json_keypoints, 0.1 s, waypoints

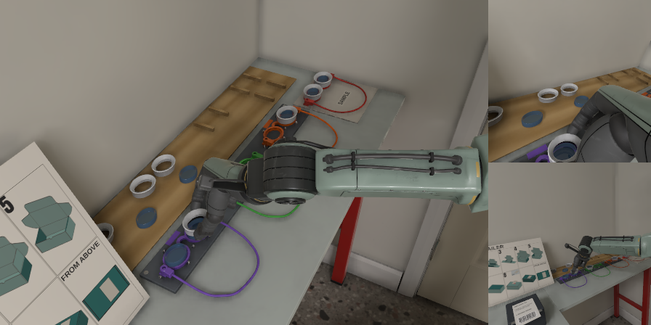R 559 120 794, 35 28 -90, 63 -78 0, 26, tips 20 25 149, 20 87 150, 8 54 75, -14 52 67. Base. Camera 218 587 1428, 36 -66 -66, -88 -47 0
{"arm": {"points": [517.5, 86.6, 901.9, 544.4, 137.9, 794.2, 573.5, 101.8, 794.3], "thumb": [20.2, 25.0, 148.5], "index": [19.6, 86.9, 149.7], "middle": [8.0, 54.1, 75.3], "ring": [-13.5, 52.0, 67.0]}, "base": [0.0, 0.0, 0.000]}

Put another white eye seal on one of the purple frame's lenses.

{"arm": {"points": [520.9, 82.9, 897.1, 550.8, 130.1, 789.7, 571.4, 105.9, 789.5], "thumb": [20.1, 35.4, 146.7], "index": [21.4, 74.6, 148.0], "middle": [8.0, 53.3, 75.9], "ring": [-13.5, 51.2, 67.3]}, "base": [-0.4, 0.0, 0.000]}
